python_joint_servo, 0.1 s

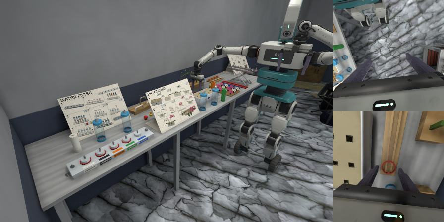R joints 88 77 -107 77 -86 71 -1, 424 -560 848, 0 0 -100, 0 -100 0, 74. L joints 110 37 -73 98 112 -116 69, 406 170 1186, 0 0 -100, 0 100 0, 128. Torso joints 387. Base. Camera 1721 473 1516, -58 -66 -48, -75 67 -2
right.servo_j([1.529, 1.335, -1.867, 1.338, -1.499, 1.242, -0.010])
right.gripper.move(0.074)
left.servo_j([1.926, 0.643, -1.272, 1.707, 1.958, -2.019, 1.197])
left.gripper.move(0.128)
torso.move(0.387)
base.move(0.000, 0.000, 0.000)

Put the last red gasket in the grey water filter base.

right.servo_j([1.498, 1.321, -1.873, 1.319, -1.491, 1.207, -0.016])
